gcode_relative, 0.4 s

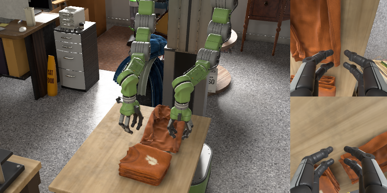R 574 -103 70, 1 7 -100, -91 42 2, 27, tips 18 -21 147, 18 21 147, -18 21 146, -18 -21 147. L 541 120 69, 0 0 -100, -8 100 0, 26, tips 19 21 147, 18 -21 147, -18 -21 147, -18 21 146. Base. Camera 1822 387 1024, -82 -28 -50, -33 94 1

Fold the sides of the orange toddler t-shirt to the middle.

T1 G91 G1 X0.1 Y-0.2 Z0.0 A0.5 B-1.0 C14.9 S27.0
T2 G91 G1 X13.8 Y-7.9 Z-13.2 A-0.1 B-0.2 C2.2 S26.2
